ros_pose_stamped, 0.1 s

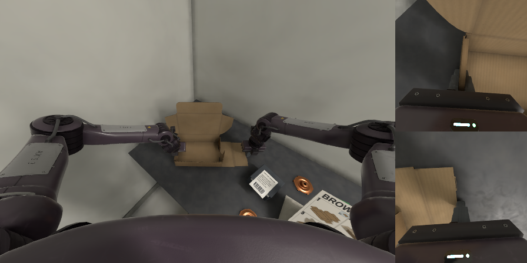R 488 -295 12, 0 -1 -100, -1 -100 1, 0. L 521 117 22, 40 0 -92, -1 -100 0, 9. Base. Head 0 53. Camera 129 -1 713, 60 0 -80, 0 -100 0
right_pose: {position: {x: 0.4879, y: -0.2952, z: 0.0121}, orientation: {x: 1.000, y: -0.007, z: 0.002, w: 0.004}}
right_gripper: {position: 0.0000}
left_pose: {position: {x: 0.5206, y: 0.1172, z: 0.0225}, orientation: {x: -0.979, y: 0.003, z: -0.206, w: 0.002}}
left_gripper: {position: 0.0091}
base: {forward: 0.0000, left: 0.0000, turn_left: 0.000}
head: {pan: 0.000, tilt: 0.921}

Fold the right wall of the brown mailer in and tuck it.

right_pose: {position: {x: 0.4871, y: -0.2884, z: 0.0169}, orientation: {x: 1.000, y: -0.006, z: 0.001, w: 0.001}}
right_gripper: {position: 0.0004}
left_pose: {position: {x: 0.5197, y: 0.1165, z: 0.0168}, orientation: {x: -0.977, y: 0.002, z: -0.215, w: 0.002}}
left_gripper: {position: 0.0000}
